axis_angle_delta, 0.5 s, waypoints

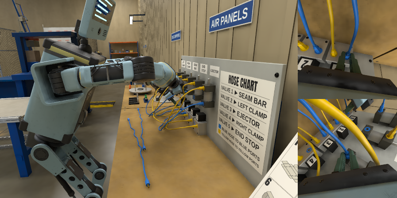R 667 65 207, 64 55 -54, 0 70 71, 14. L 672 272 59, 63 -2 -78, 2 100 0, 14. Base. Camera 331 -1044 466, 10 96 -26, 99 -11 -3

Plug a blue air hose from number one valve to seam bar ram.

right position: 1.2 0.0 0.0; rotation: 0.08 -0.84 -0.54 0.6; gripper: 0.0
left position: 1.0 0.0 0.0; rotation: 0.00 -1.00 0.03 0.6; gripper: 0.0
base: 0.0 0.0 0.0
